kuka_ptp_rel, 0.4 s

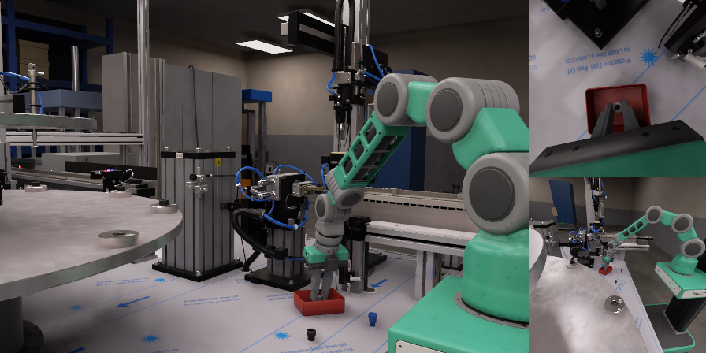R joints 33 39 27 72 0 28 0, 562 -320 738, 20 -13 -97, -54 -84 0, 19. Torso joints 505. Camera -23 734 1169, 59 -80 -9, -81 -59 1

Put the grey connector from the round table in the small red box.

PTP_REL {A1 0.00, A2 -0.17, A3 0.04, A4 0.15, A5 0.00, A6 -0.03, A7 0.00}
GRIP(40.0)
